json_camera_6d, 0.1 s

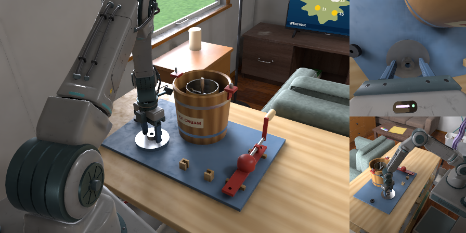R -81 65 1107, 6 83 56, 69 37 -62, 62. Base. Camera 705, -5 -83 -56
{"arm": {"position": [-0.081, 0.065, 1.107], "rotation": [0.722, -0.423, 0.548, 0.690, 0.372, -0.622], "gripper": 0.062}, "base": [0.000, 0.000, 0.000]}

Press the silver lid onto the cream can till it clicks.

{"arm": {"position": [-0.080, 0.065, 1.107], "rotation": [0.721, -0.420, 0.551, 0.691, 0.370, -0.621], "gripper": 0.062}, "base": [0.000, 0.000, 0.000]}
